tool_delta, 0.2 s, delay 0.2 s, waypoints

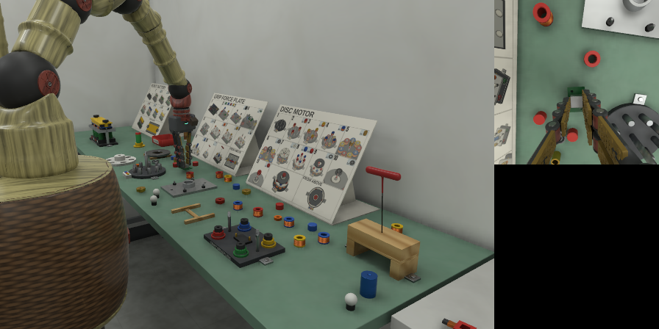R -246 406 1461, 0 100 1, -73 1 -69, 21. Base. Camera 449, 0 28 96, 100 1 0

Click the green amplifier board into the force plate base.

R537510478500500499480 B500500500
